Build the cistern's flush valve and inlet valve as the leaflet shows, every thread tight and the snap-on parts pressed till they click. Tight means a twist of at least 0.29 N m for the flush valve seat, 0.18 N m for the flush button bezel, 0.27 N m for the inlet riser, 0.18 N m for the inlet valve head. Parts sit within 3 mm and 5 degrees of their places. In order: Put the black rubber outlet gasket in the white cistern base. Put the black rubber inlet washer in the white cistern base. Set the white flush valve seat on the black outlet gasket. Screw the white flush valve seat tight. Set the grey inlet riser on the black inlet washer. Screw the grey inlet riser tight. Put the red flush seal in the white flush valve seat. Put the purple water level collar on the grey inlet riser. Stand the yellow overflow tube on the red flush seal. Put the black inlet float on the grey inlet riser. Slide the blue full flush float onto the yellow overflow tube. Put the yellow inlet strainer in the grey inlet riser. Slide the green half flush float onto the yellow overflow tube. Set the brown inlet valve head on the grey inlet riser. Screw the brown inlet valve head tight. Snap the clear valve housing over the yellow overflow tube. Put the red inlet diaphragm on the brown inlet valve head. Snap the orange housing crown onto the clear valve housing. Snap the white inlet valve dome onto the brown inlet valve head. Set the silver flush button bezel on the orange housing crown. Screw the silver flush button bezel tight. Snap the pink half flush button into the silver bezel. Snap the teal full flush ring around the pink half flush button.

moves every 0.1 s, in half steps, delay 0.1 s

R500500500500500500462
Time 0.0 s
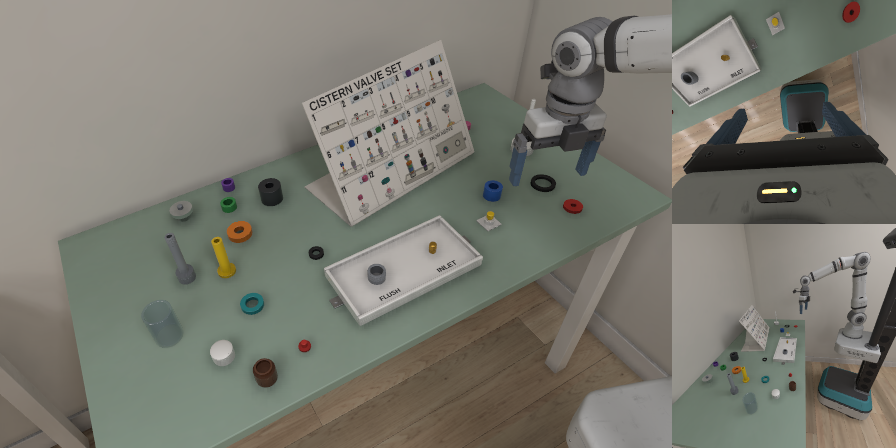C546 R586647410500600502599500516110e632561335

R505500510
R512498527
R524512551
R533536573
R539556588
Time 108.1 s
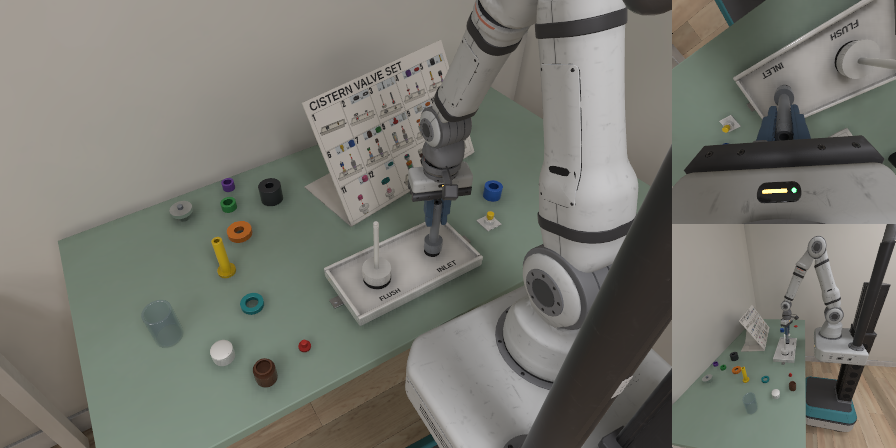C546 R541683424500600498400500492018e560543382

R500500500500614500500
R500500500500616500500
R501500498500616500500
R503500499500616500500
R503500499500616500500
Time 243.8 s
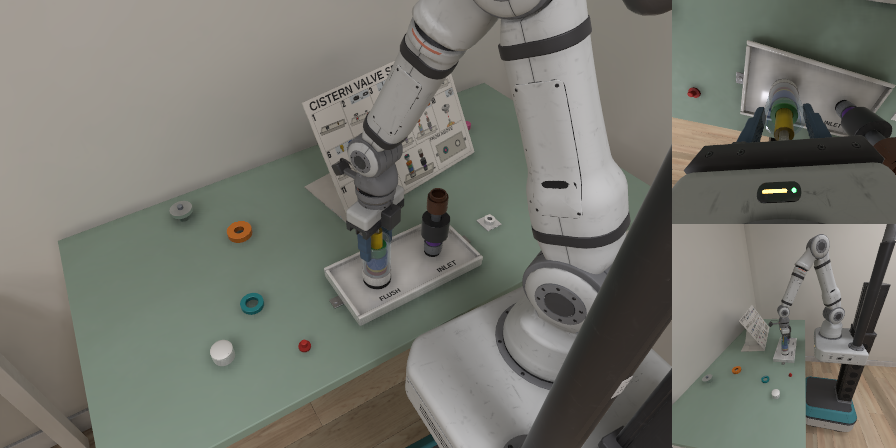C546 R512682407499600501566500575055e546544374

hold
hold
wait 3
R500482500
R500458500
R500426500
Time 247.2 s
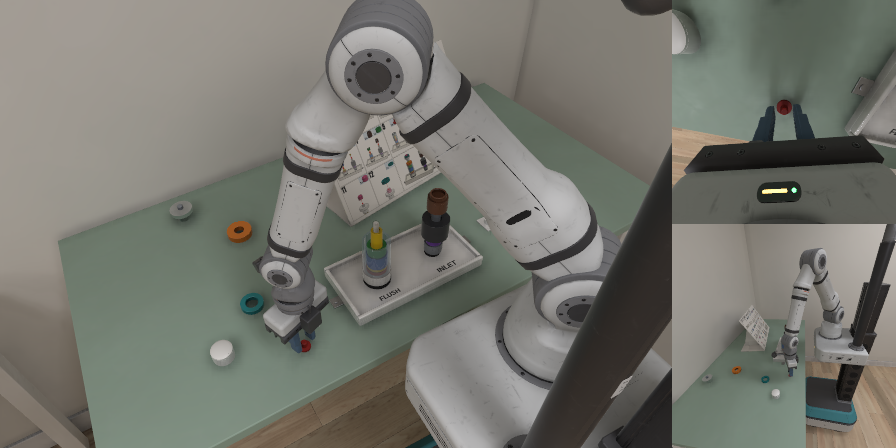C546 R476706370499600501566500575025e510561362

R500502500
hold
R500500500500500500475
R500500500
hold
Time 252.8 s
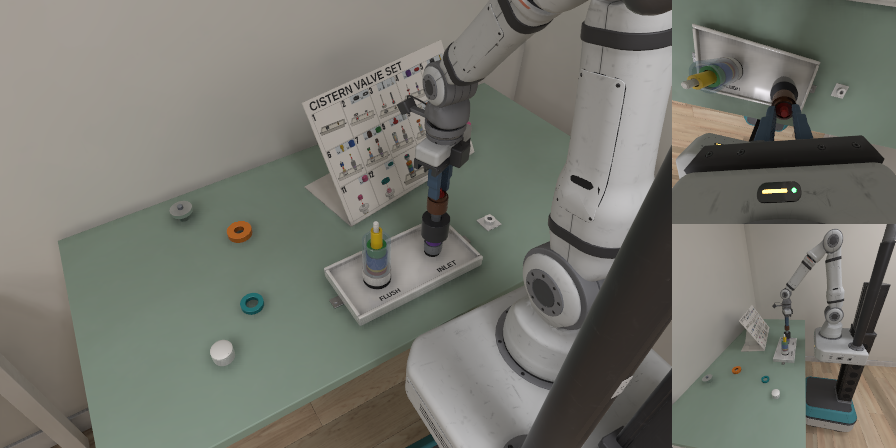C546 R543663423499600501566500575023e568538364

R500478500
R494462500
R464468508
R430492516500500500540
R404518524500500500540
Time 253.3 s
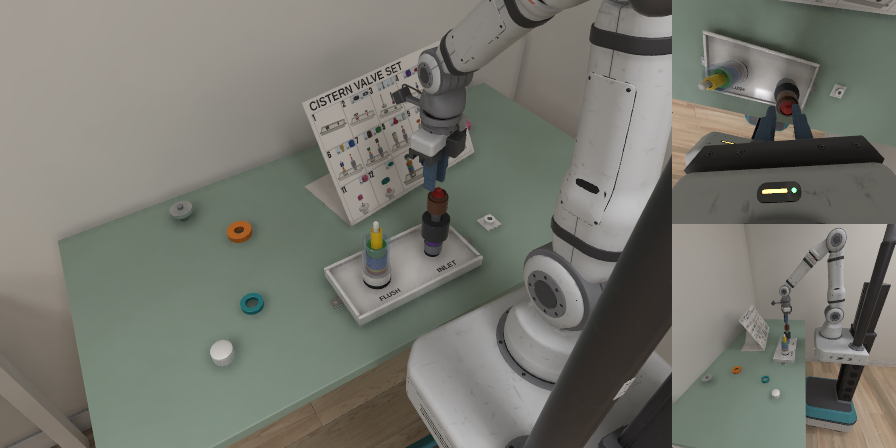C546 R538657424499600502566499575023e569537361

R396532524500500500540
R394538523499500502540
R392540525499500502532
R389540526
R389540526
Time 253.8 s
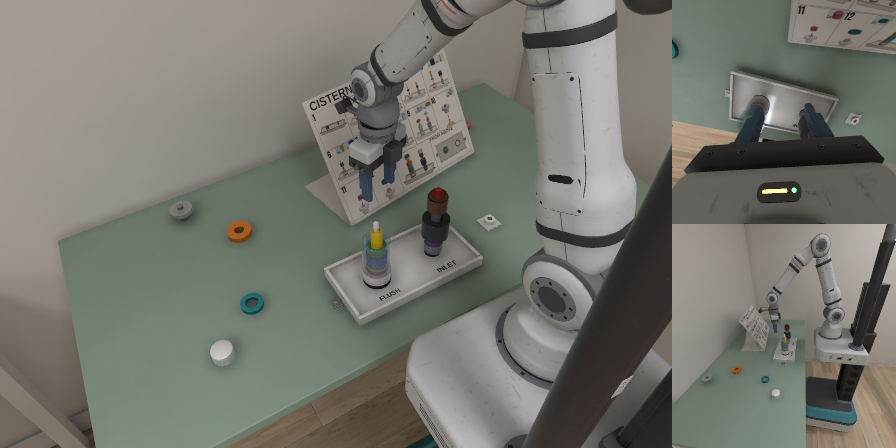C546 R512666430499600501566500575063e554542376

R391540526
R393540527
R394540525
R392540525
R391540526
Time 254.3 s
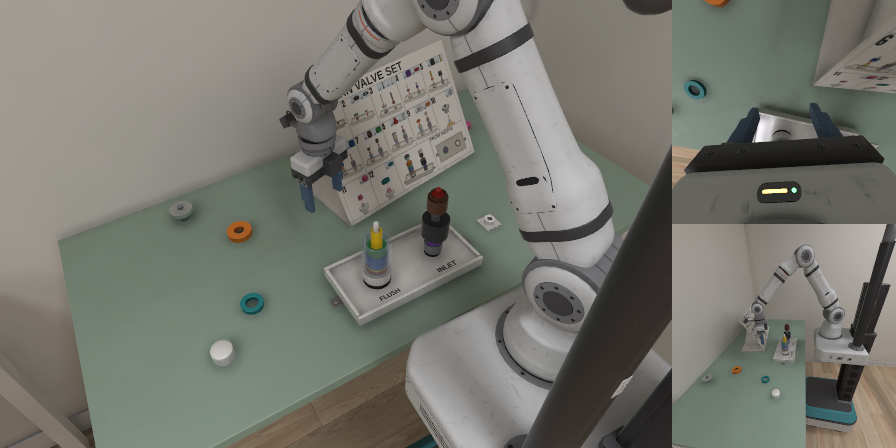C546 R484676436500600501566500575072e535554388

R391540526
R391540526
R391540526
R394542525
R396546524
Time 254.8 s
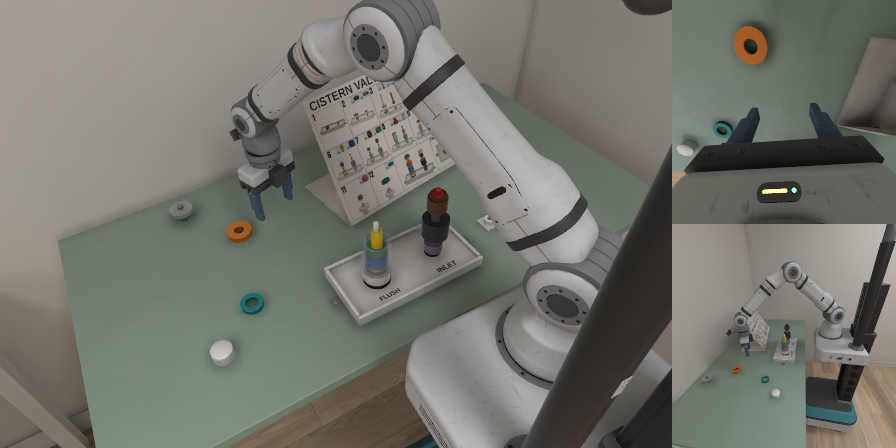C546 R456686443499600501566500575072e516571396

R402554524
R411562522
R438560516
R466548508
R486526504
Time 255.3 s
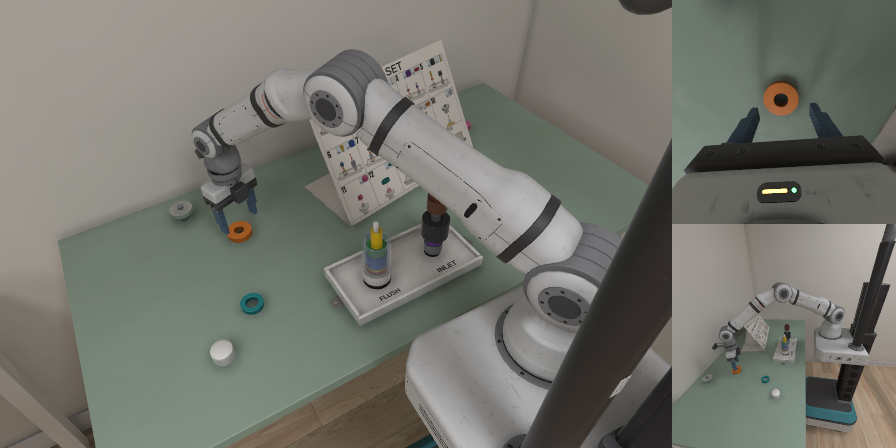C546 R435700447500600501566500575072e501594401

hold
hold
hold
R502500501
hold
hold
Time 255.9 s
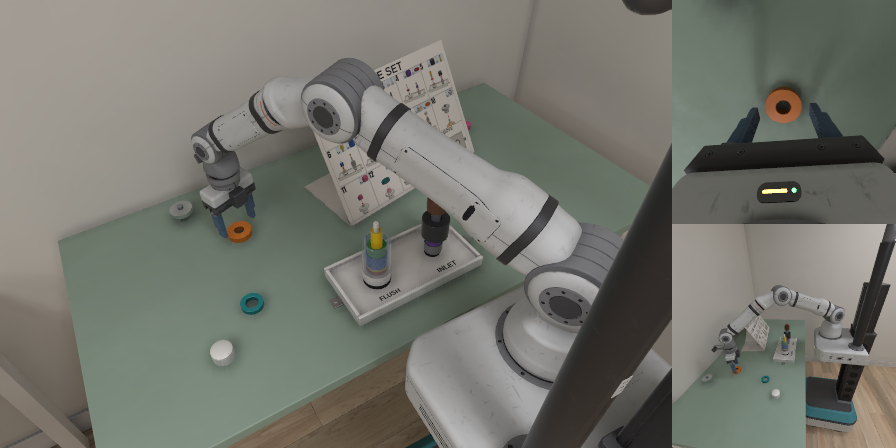C546 R435702448499600501566500575072e499597402

hold
R502500501
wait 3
R498514499
R499530497
R499532497
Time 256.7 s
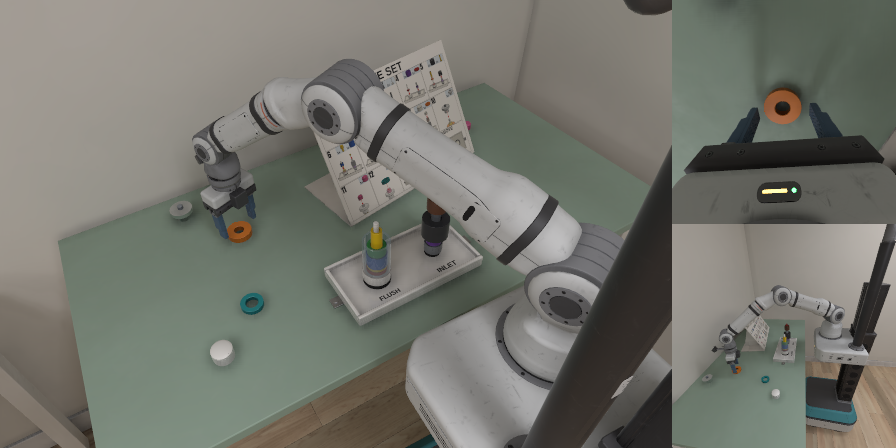C546 R435704448499600501566500575072e499598402

R498520499
R498508499
hold
hold
R500500500500500500460
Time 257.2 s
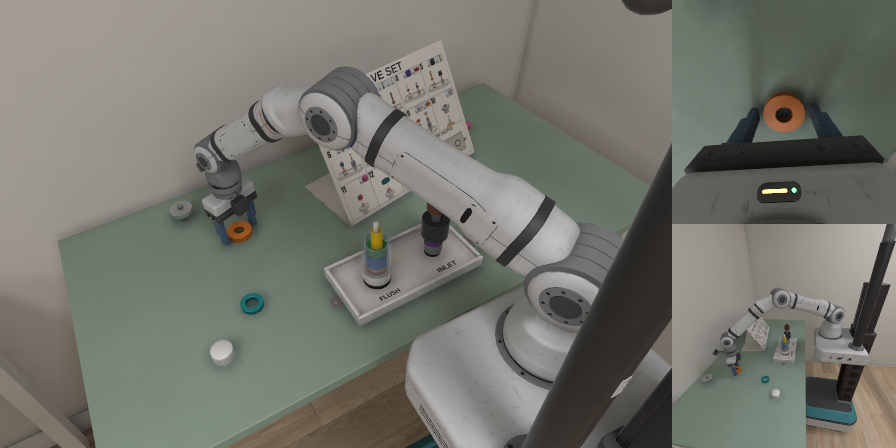C546 R434708448499600501566500575072e498601402

R500498500500500500460
R500500500500500500460
hold
R502500501500500500460
R502498501500500500490
R500498500500500500490
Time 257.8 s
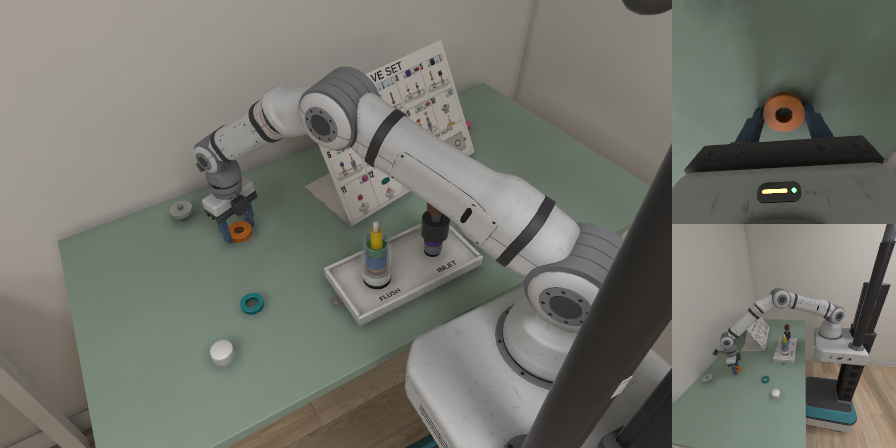C546 R434708448499600501566500575057e498601402

R500498500500500500490
hold
hold
R500500500
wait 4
R499498497
hold
hold
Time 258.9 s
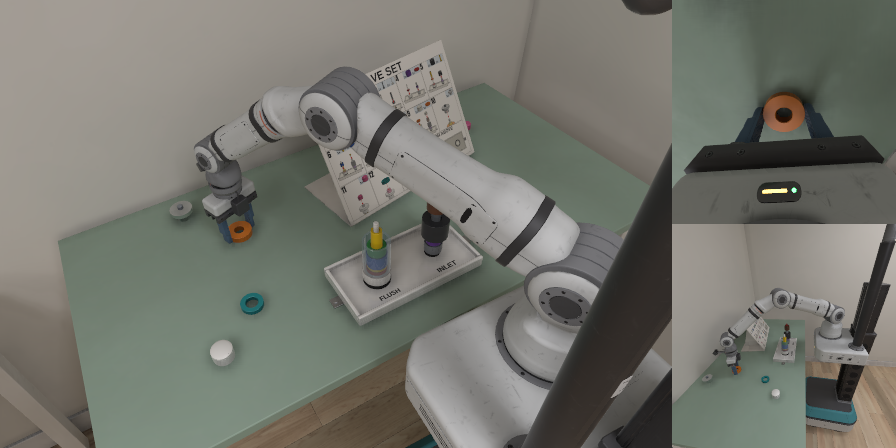C546 R434708448499600501566500575057e498601402

hold
R502478501
R503454499
R515424492
R531410482
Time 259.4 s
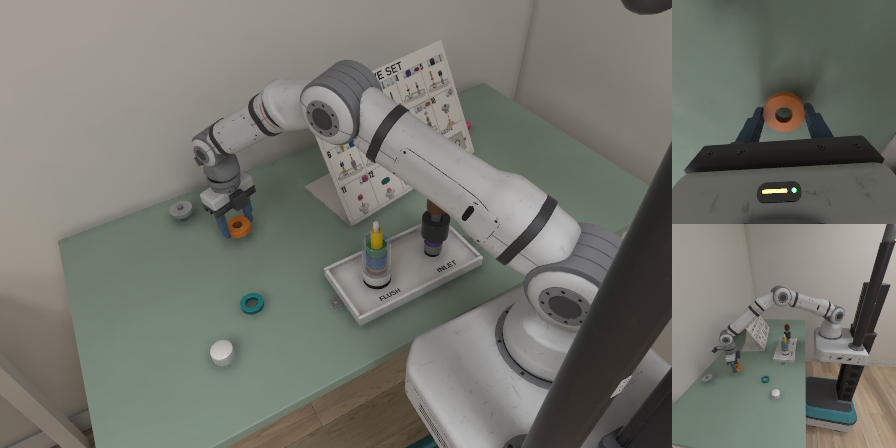C546 R434702447499600501566500575057e499598402

R551408472
R564418464
R574430458
R580436458
R585442456
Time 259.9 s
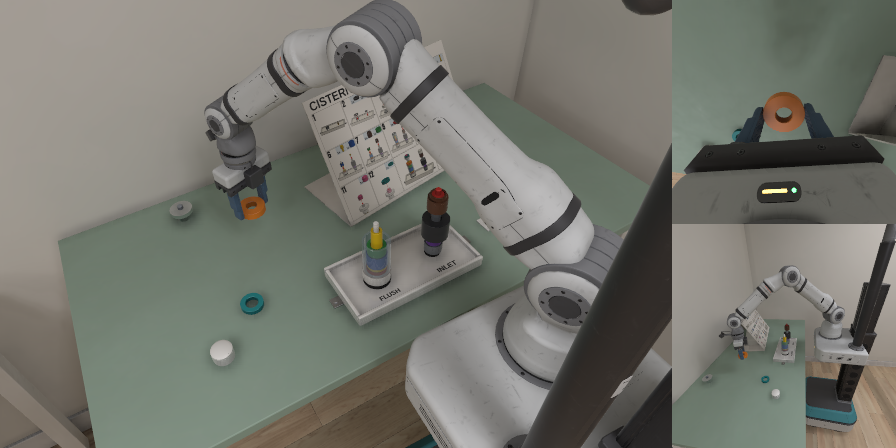C546 R449682439498600501566500575057e511575394

R588446452
R589450451
R591454451
R590456453
R590458453
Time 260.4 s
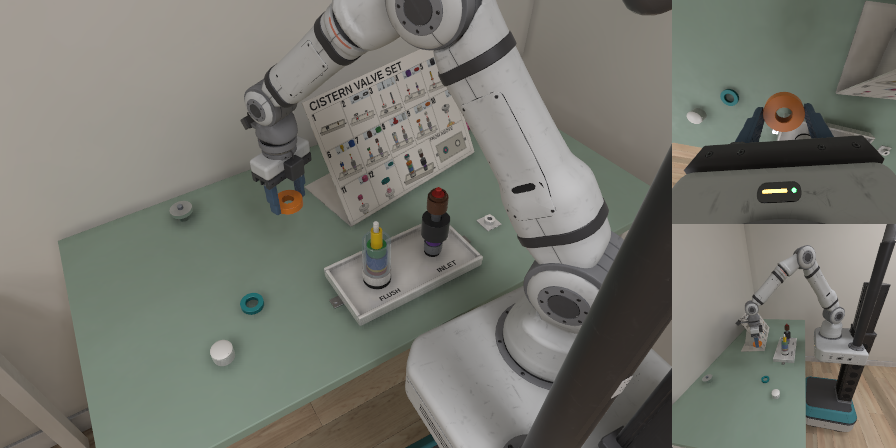C546 R472669427498600501566500575057e528555384

R591460451
R593460450
R593462450
R593466450
R593478450
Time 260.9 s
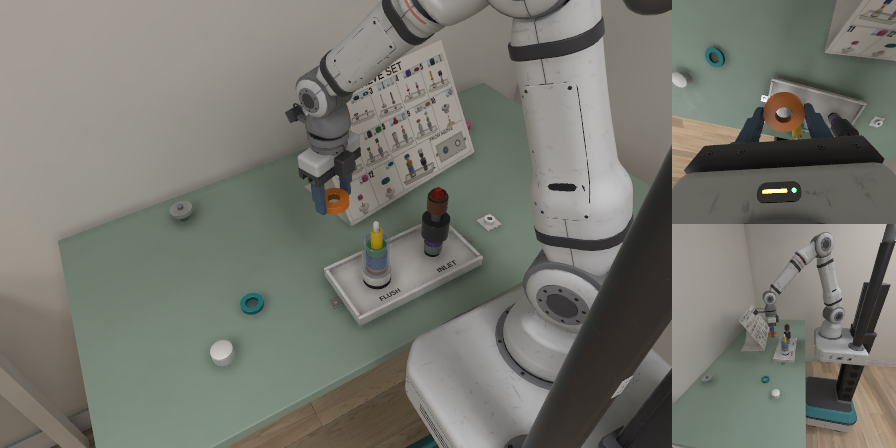C546 R495659415498600501566500575057e548543370

R588490452
R565518466
R538544480
R516554495
R506544500
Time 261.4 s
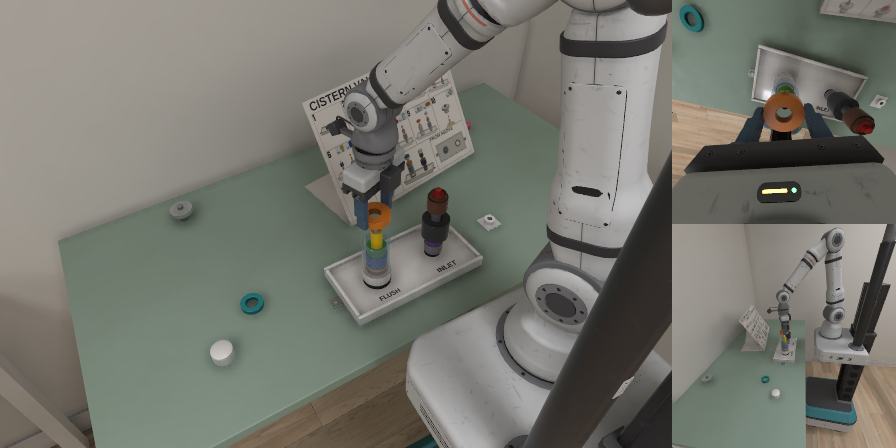C546 R512662406499600501566500575057e561538362

R503524499
hold
hold
hold
R499500502
hold
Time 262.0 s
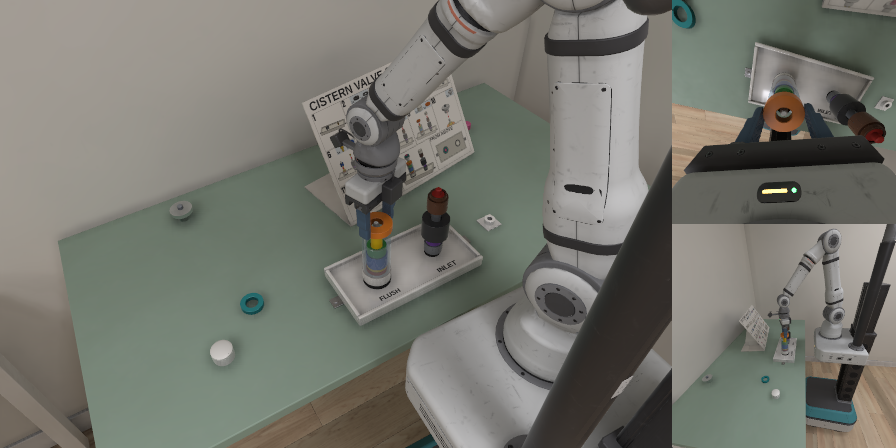C546 R512667406499600501566500575057e557539364

R497504501
R498506499
R500510500
R500512500
R500510500
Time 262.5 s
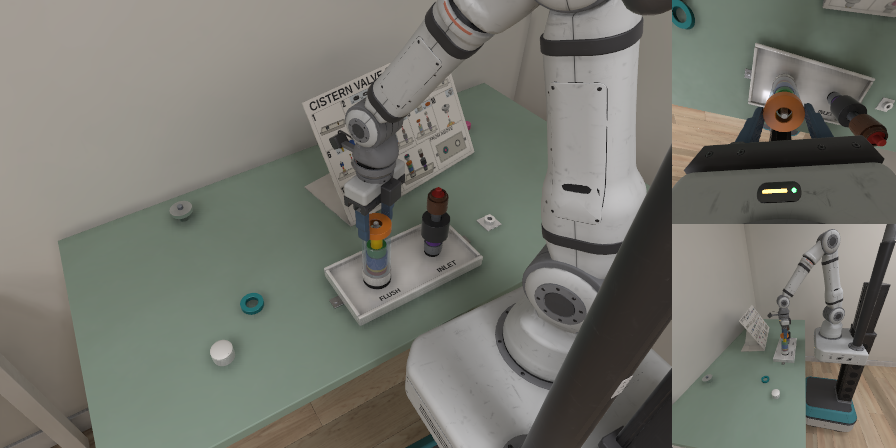C546 R512668406499600501566500575057e556540365

hold
hold
hold
R503512499
R503524499
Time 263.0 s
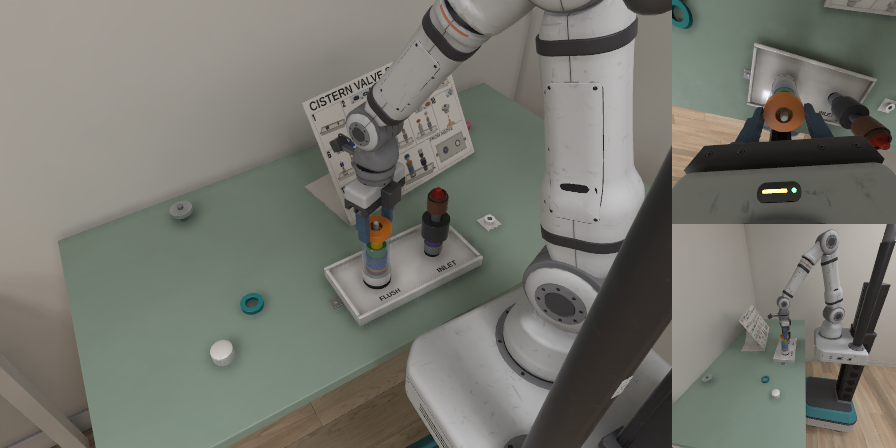C546 R512670407499600501566500575057e555540366

R500528500
R500522500
R501516498
R500512500
hold
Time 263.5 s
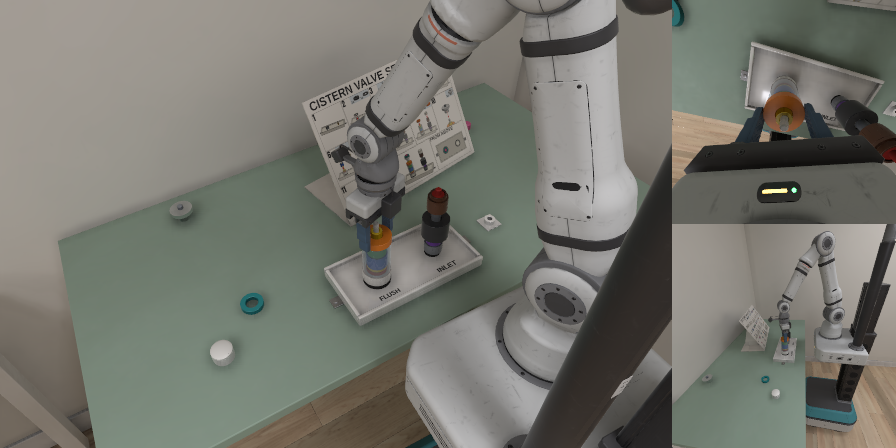C546 R512675406499600501566500575057e552541370

hold
R503504499
hold
R500500500
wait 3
R500500500500500500515
R500500500500500500512
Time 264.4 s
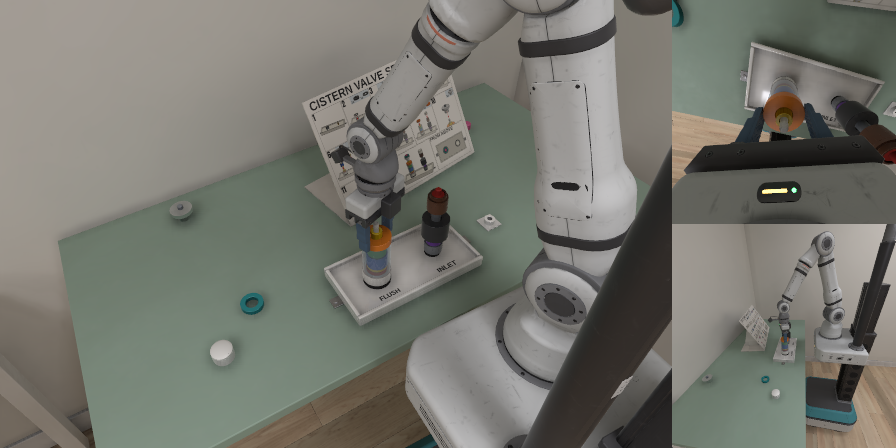C546 R512676407499600501566500575057e551542370

hold
hold
hold
hold
R501480498
R501456498
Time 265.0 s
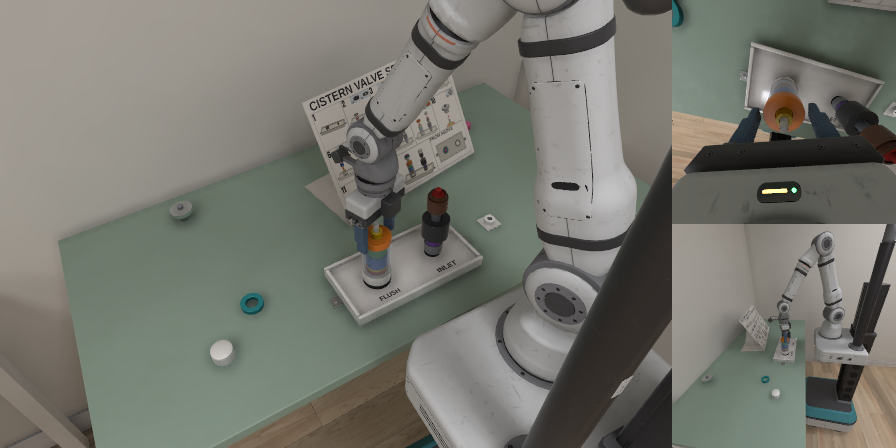C546 R512675407499600501566500575069e551542370

R499426497
R491416495
R462438480
R432474464500498500487
R411510455
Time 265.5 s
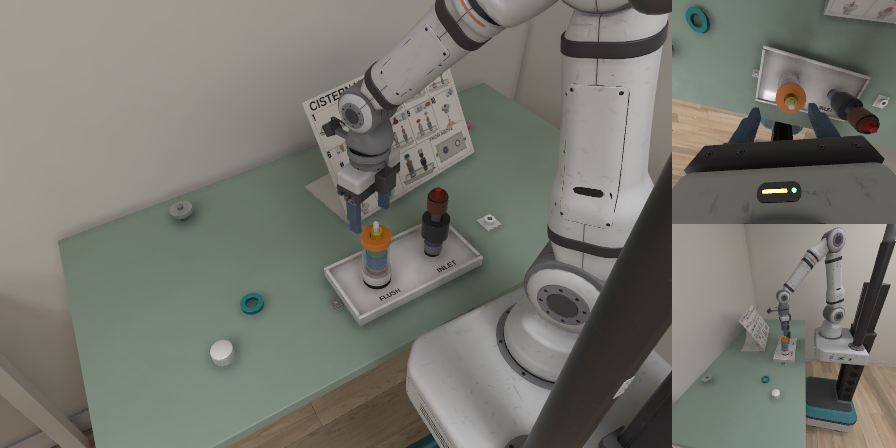C546 R507659404499600502566500575069e560538361

R406530453
R406542452
R405546449
R407546450
R409546450
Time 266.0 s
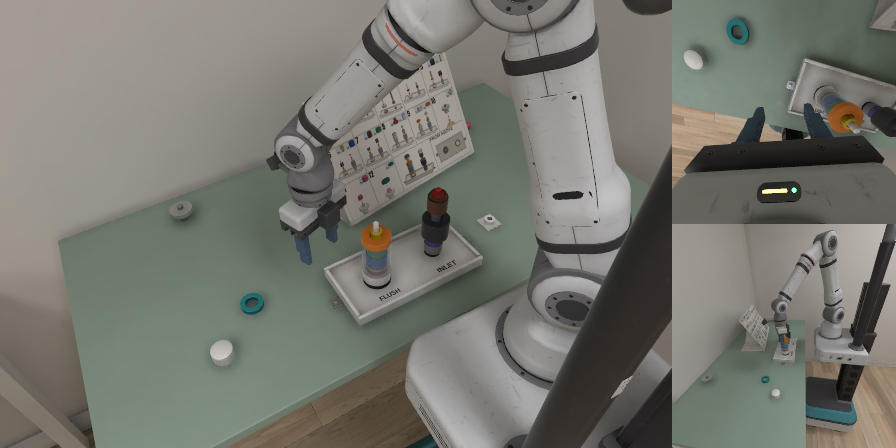C546 R484668391499600502566499575056e544542364

R409546450
R406548452
R407550450
R407552450
R409554450
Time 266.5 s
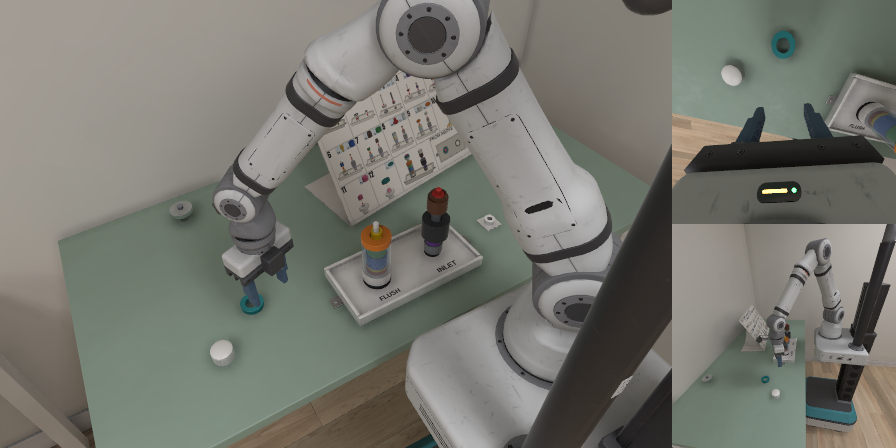C546 R461679379499600502566499575056e523552363

R410556453
R415562456
R426566462
R449562476
R471550487
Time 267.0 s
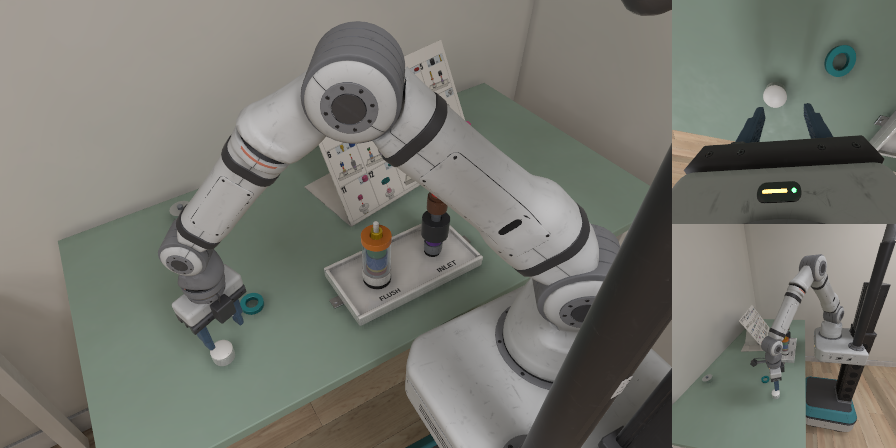C546 R440694368499600502566499576056e504567359

R489528496
hold
hold
hold
R500518500
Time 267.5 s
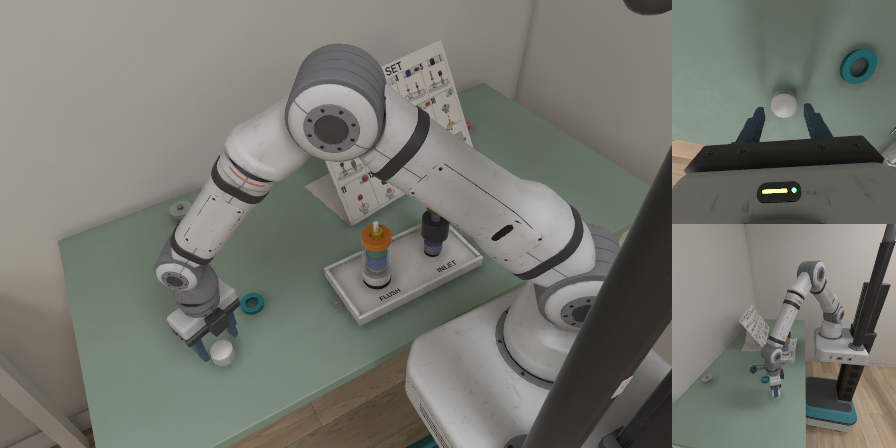C546 R437699367499600501566500576056e499572359

R500534500
R502542501
R502534501
R500520500
R500508500
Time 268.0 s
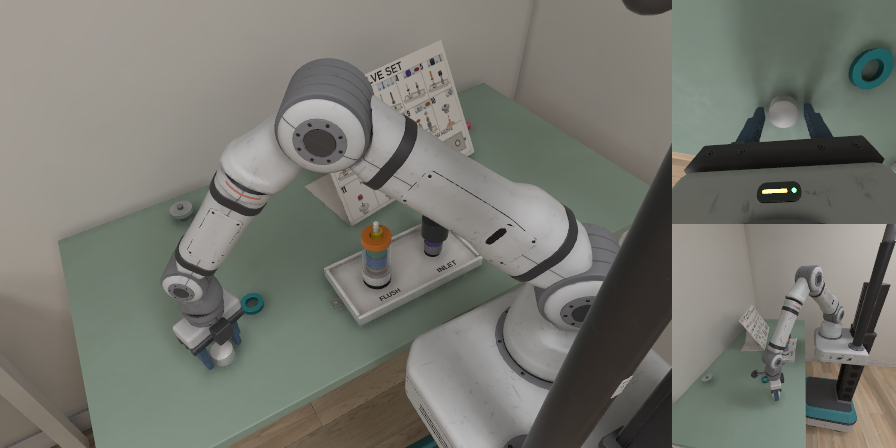C546 R438707367499600501566500576056e496576359

hold
R500500500500500500460
R500500500500500500460
R500500500500500500460
R500498500500500500460
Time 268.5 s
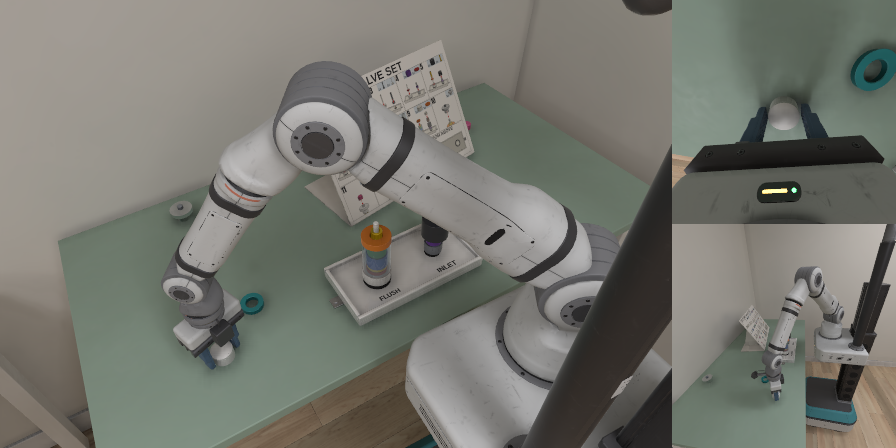C546 R438708367499600501566500576044e495577359

R500498500500500500460
R500500500500500500490
R500500500500500500490
R500500500500500500490
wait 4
R502476501
R505454506
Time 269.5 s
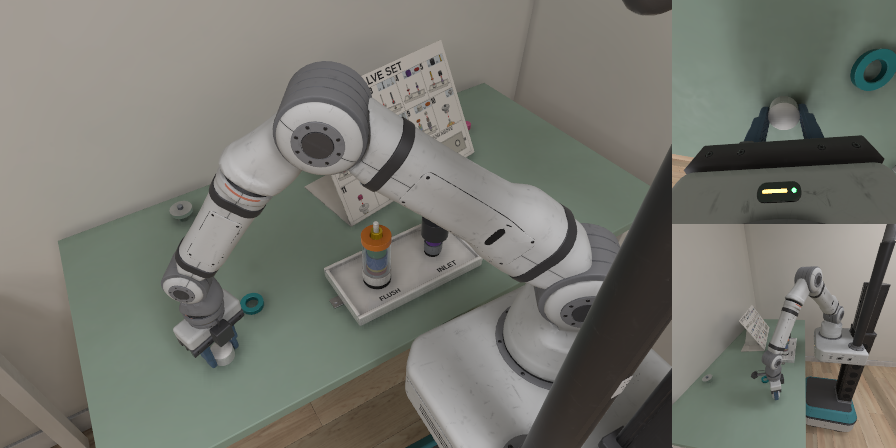C546 R437708367499600501566500576041e495577359

R518434529
R535430555
R549438578
R556450587
R563460587
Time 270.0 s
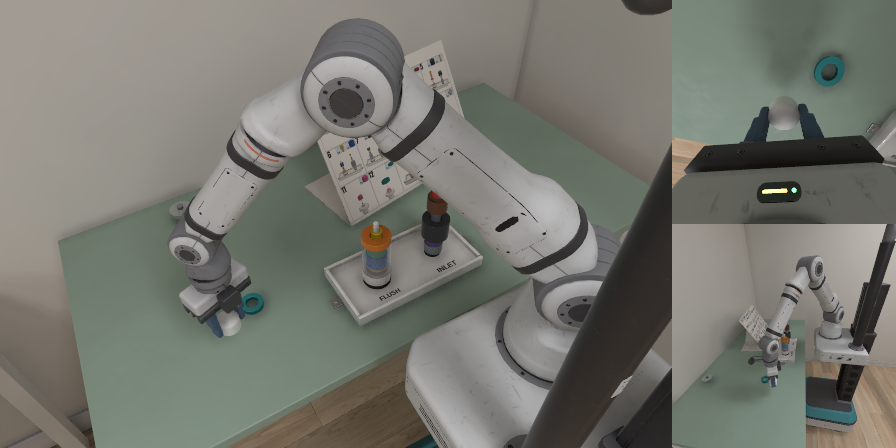C546 R444693377498600501566500576041e505566363

R568462584
R576462577
R580462571
R586462565
R590462560
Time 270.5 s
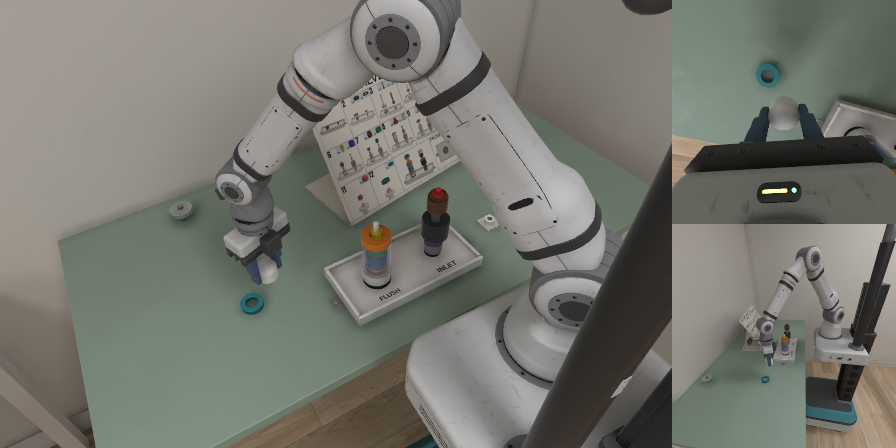C546 R461683397498600501566500576041e519557372

R594464555
R594462553
R598462550
R601460546
R602460543
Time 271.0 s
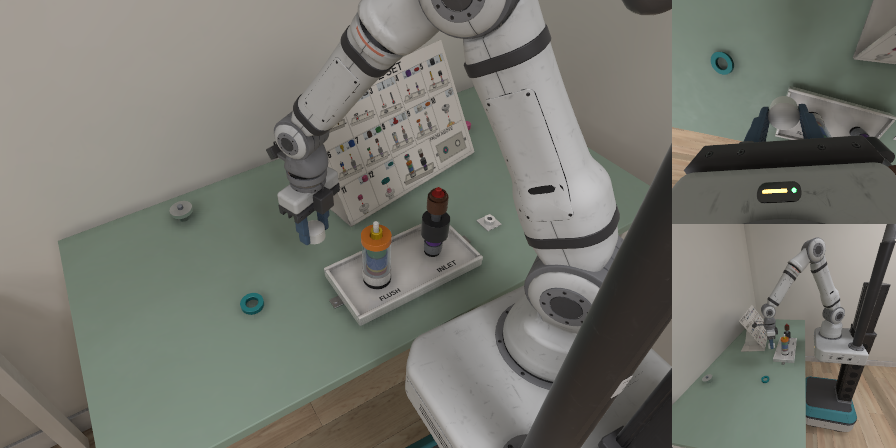C546 R485674412498600501566500576041e537548375

R601460540
R600460536
R602460530
R603460524
R605460519
